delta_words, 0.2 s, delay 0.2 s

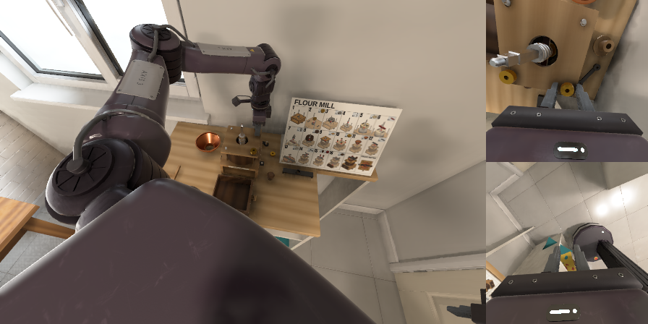R 459 505 -73, 0 100 0, -54 0 -84, 26. L 60 544 532, 0 100 0, 4 0 100, 35. Base. Head 43 56. Camera 716, 0 83 56, 100 0 0

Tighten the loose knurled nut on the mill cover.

R up 1 L right 1 up 2 ccw 47 B500500500
